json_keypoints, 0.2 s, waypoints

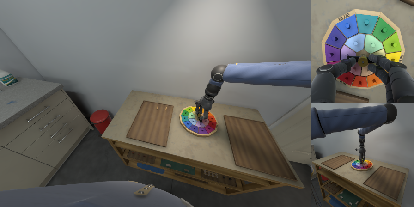R 737 -123 77, -1 0 -100, 93 36 0, 34, tips 0 -29 177, 15 27 178, -15 27 178. Base. Camera 134 24 711, 66 25 -70, 35 -94 0
{"arm": {"points": [738.0, -123.9, 196.6, 712.3, -133.1, 76.7, 762.4, -113.7, 76.5], "thumb": [0.0, -29.2, 176.8], "index": [15.2, 27.1, 177.8], "middle": [-15.2, 27.0, 177.6]}, "base": [0.0, 0.0, 0.000]}

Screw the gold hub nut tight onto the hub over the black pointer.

{"arm": {"points": [738.4, -124.3, 199.8, 713.9, -136.9, 79.9, 761.1, -110.5, 79.7], "thumb": [0.0, -29.5, 176.8], "index": [15.2, 27.0, 177.7], "middle": [-15.2, 27.2, 177.6]}, "base": [0.0, -0.1, 0.000]}
